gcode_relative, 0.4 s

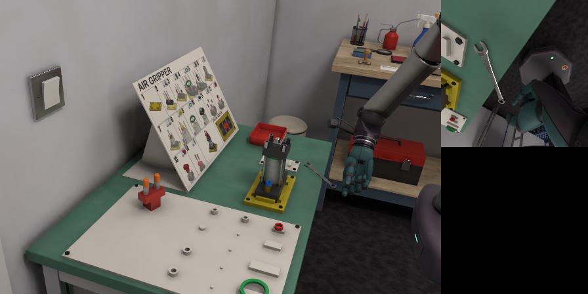R 308 -139 1, 8 99 -13, -1 -13 -99, 11, tips 15 28 124, 15 65 125, 7 44 74, -10 40 66, -21 39 59. Base. Camera 344 881 588, 27 -85 -46, -94 -33 6

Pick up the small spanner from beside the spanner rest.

G91 G1 X0.6 Y-0.2 Z-3.2 A3.2 B-0.2 C0.1 S11.6
